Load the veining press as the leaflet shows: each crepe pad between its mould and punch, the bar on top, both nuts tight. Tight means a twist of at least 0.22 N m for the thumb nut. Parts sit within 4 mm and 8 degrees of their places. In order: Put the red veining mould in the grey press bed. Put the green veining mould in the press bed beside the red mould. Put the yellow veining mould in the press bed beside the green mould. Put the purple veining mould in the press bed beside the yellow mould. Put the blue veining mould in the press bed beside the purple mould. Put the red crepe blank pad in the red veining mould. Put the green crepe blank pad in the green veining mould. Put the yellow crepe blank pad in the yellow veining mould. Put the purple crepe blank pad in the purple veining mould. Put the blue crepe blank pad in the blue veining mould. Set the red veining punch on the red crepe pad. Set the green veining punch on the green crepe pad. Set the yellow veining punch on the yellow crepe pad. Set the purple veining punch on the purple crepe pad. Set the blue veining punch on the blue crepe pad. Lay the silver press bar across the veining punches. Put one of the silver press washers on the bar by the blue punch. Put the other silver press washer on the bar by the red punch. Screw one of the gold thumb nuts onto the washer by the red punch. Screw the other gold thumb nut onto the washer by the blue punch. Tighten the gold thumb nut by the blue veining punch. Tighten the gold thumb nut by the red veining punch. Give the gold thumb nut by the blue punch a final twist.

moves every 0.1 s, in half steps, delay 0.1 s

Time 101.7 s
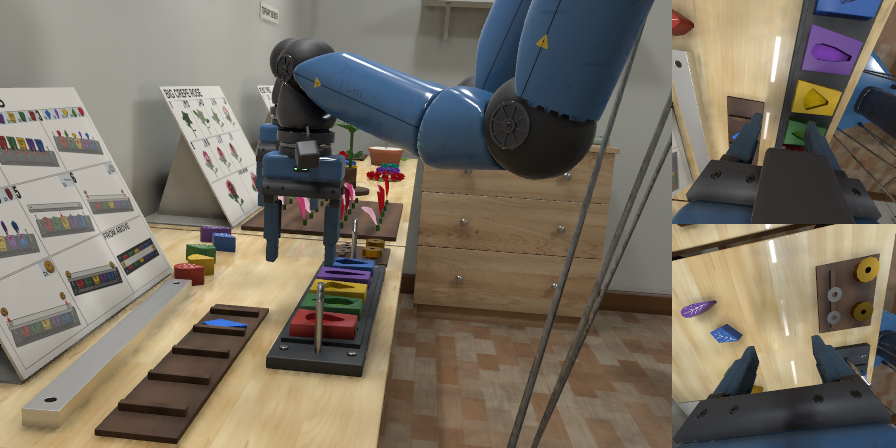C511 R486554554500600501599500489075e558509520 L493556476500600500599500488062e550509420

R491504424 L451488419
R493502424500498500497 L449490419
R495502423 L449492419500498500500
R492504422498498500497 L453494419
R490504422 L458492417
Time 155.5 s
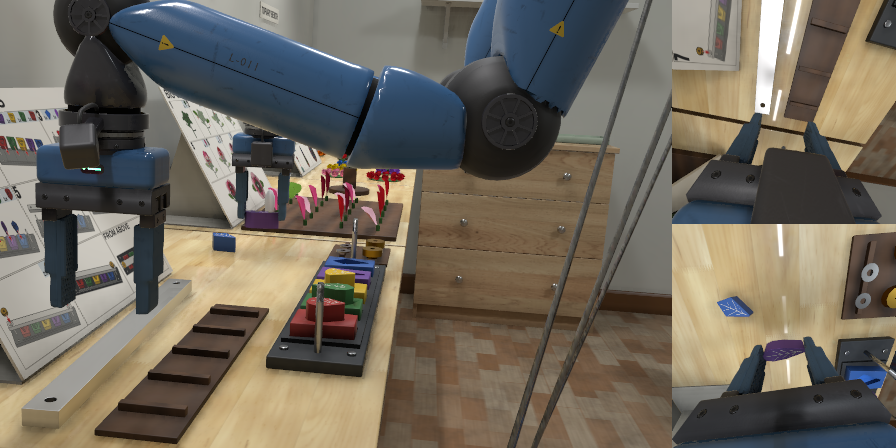C511 R479557546500600501600500499054e554508519 L458550404500600500600500491062e537507403

R541498437498506500500
R541498437498506498500
R541500439500506498500
R541502439500506500500
R543502439498506500500
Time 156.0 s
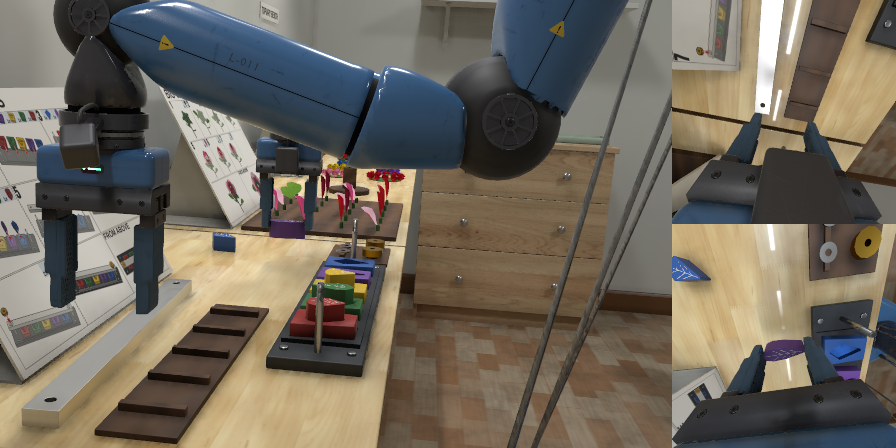C511 R490557529500600501600500493054e568511513 L458550404500600500600500491062e537507403

R545500438498506500500
R544500441500506500500
R542500443500504498500
R544500443
R547502444
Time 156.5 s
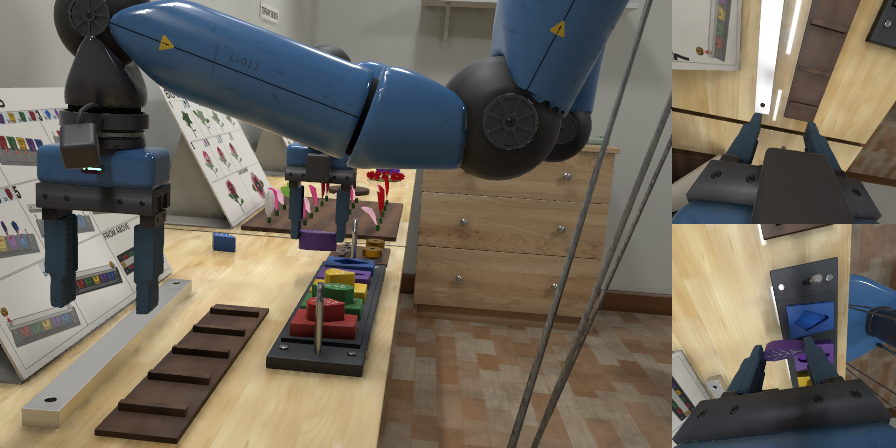C511 R504557511500600501599500489054e581512510 L458550404500600500600500491062e537507403

R542502451
R534506461
R521512477
R510516490
R503514495
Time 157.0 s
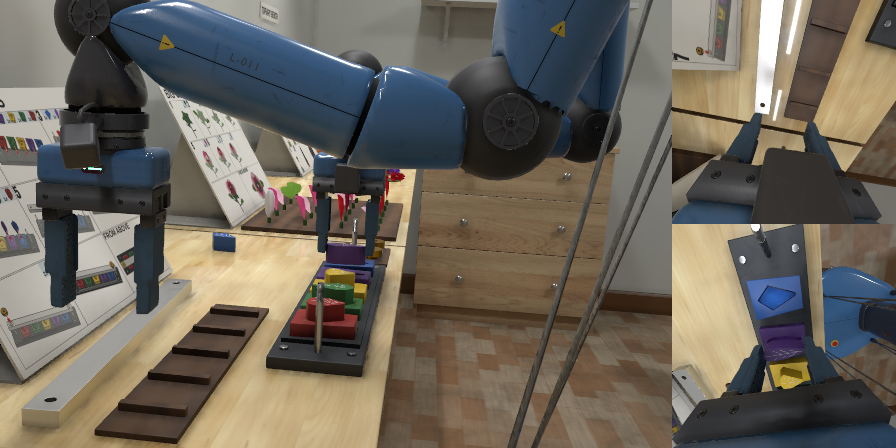C511 R511560503500600500599500489054e589512510 L458550404500600500600500491062e537507403

R502508498
R500506500
hold
hold
hold
R500500500
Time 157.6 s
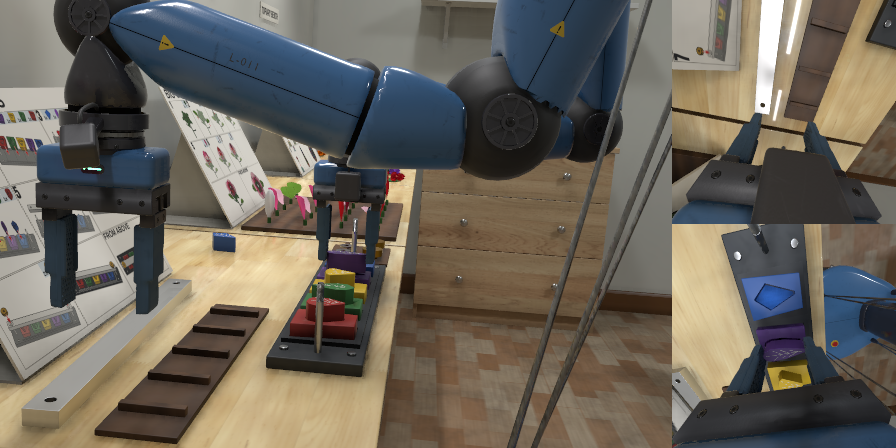C511 R510562503500600500599500489054e589512510 L458550404500600500600500491062e537507403

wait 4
R500500502
R498500502
hold
R500500500
R500502500
R500504500
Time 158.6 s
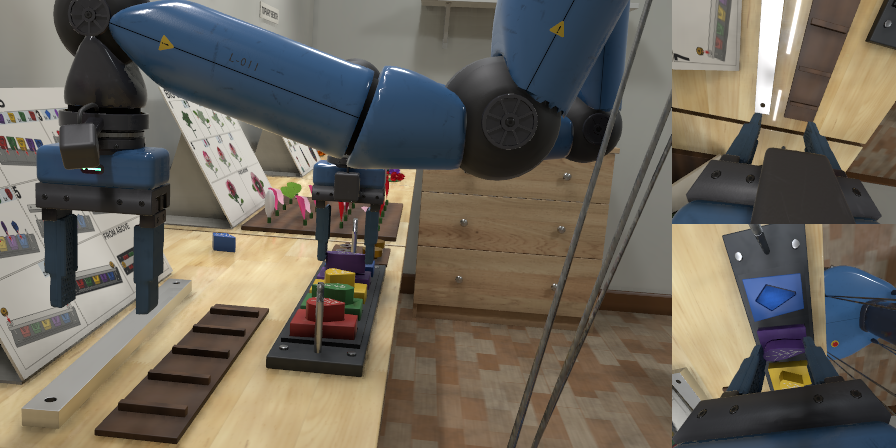C511 R510562504500600500599500489054e589512510 L458550404500600500600500491062e537507403

R500504498
hold
R500502500
R500502500
hold
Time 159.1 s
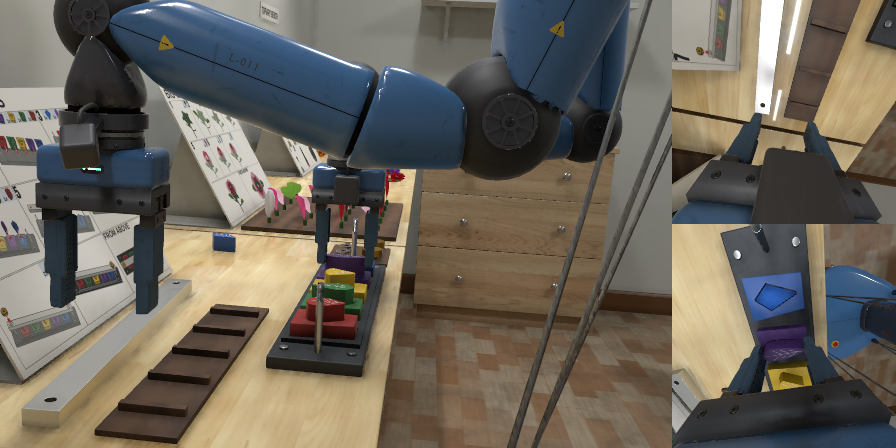C511 R510563503500600500599500489054e589512510 L458550404500600500600500491062e537507403

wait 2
R500502500
hold
R500502502
R500504502
hold
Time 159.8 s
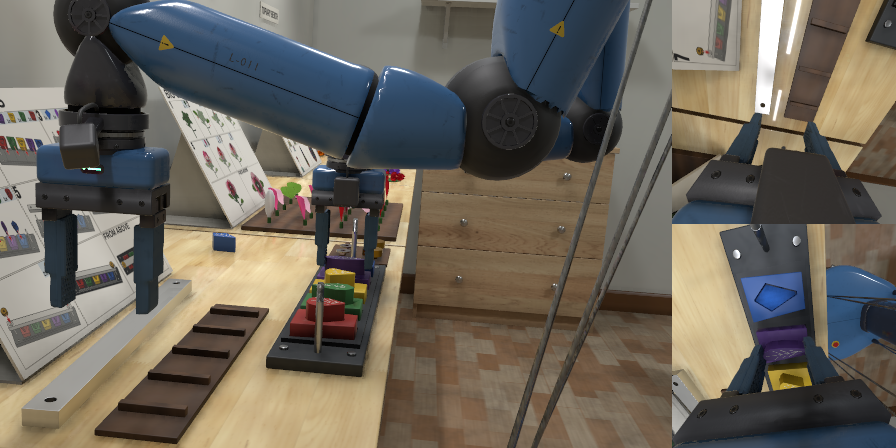C511 R510564504500600500599500489054e589512510 L458550404500600500600500491062e537507403

R500502500
hold
hold
R500500500500502500514
R500500500500502500508
hold
